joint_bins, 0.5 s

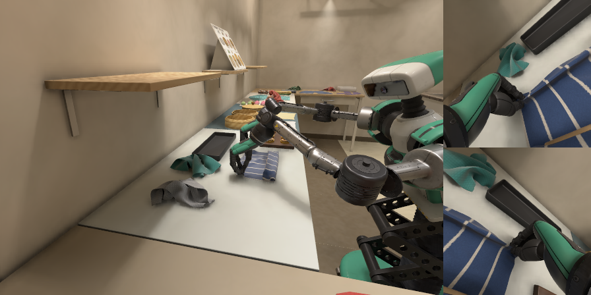R joints 110 35 -78 83 60 -75 49, 716 -129 30, 1 0 -100, 100 0 1, 0, tips 16 42 125, 25 51 126, 4 49 127, -12 47 121, -27 49 109. L joints 104 35 -71 87 54 -80 49, 702 123 25, 1 0 -100, -100 0 -1, 0, tips 17 -38 125, 26 -48 125, 4 -47 125, -13 -47 122, -28 -49 109. Torso joints 79. Base. Camera 552 956 406, 24 -91 -33, -97 -26 0

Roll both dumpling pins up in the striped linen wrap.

137 134 130 141 133 119 132 0 128 128 128 128 128 128 128 128 128 128 128 128 128 128 128 132 135 134 143 131 118 131 0 128 128 128 128 128 128 128 128 128 128 128 128 128 128 128 129 128 128 128
